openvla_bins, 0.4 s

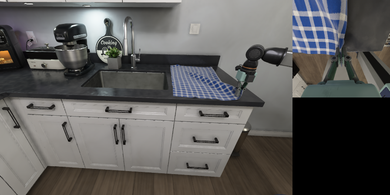R 529 -23 781, -1 86 51, 100 4 -5, 2. Base. Camera 1314, 1 -87 -50

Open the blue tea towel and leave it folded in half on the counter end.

128 145 127 120 128 128 47 128 128 128
